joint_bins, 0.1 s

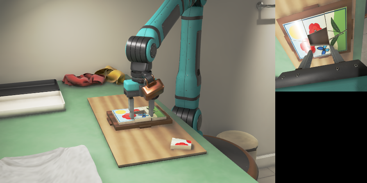R joints -69 -9 121 0 68 -43, 236 445 43, 0 0 -100, -93 -38 0, 57. Camera 146 1482 459, 9 -95 -31, -100 -10 -1

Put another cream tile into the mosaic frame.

128 128 128 128 128 128 165
